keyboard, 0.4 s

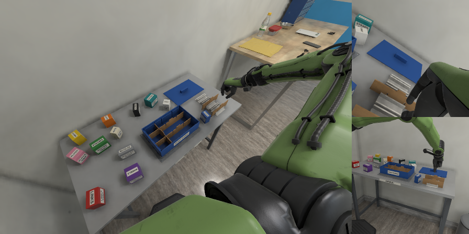R 289 506 556, -4 100 5, -60 -6 79, 6, tips 15 32 124, 16 61 125, 6 43 74, -10 40 66. Base. Head -25 52. Camera 648, 0 79 61, 100 0 0

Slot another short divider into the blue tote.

> a1 f3 s3
